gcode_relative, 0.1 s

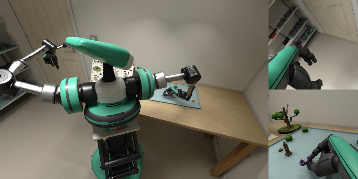R 255 -529 34, 35 68 -65, 94 -26 24, 1, tips 15 36 124, 16 59 126, 6 44 67, -10 42 59, -21 40 54. L 475 368 331, 0 0 -100, -85 -53 0, 45, tips 15 -16 124, 24 -76 125, 6 -77 125, -10 -40 66, -21 -39 59. Base. Camera -538 44 835, 74 -24 -63, -28 -96 3

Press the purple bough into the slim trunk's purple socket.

T1 G91 G1 X0.0 Y0.0 Z0.0 A0.0 B0.0 C0.0 S0.0
T2 G91 G1 X0.0 Y0.0 Z0.0 A0.0 B0.0 C0.0 S45.5
